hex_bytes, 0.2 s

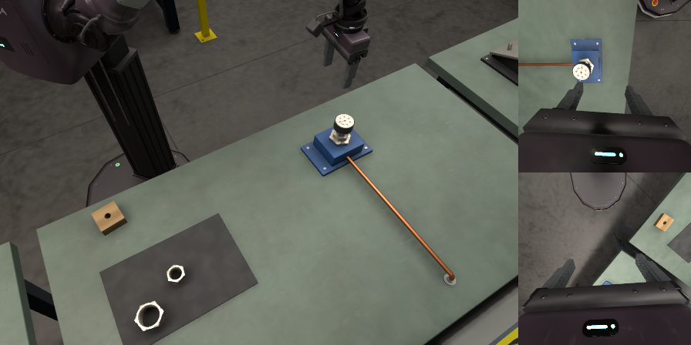R -640 445 476, 0 100 0, 94 0 -35, 110. L 183 560 663, 0 100 0, -41 0 91, 75. Base. Camera 1642, 0 83 56, 100 0 0

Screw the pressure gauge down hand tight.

7FF8048018008008000008058327DB800800800505800800800
